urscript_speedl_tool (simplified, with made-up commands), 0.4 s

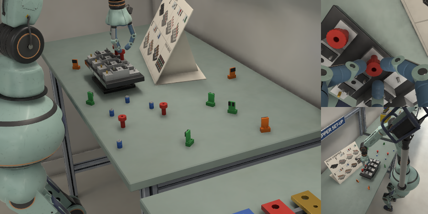R -181 602 1788, 0 100 0, 59 0 -81, 27, tips 0 -21 145, 19 6 146, -17 16 146. Base. Camera 724, -3 43 90, 100 6 0

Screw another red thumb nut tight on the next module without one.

speedl(in_tool([-0.031, 0.157, -0.030, 0.00, -0.01, -0.25]), a=5)
rq_move(193)
set_thumb([0.000, -0.009, 0.003])
set_index([0.007, 0.013, 0.003])
set_middle([-0.012, -0.006, 0.003])
set_base([0.000, 0.000, 0.000])
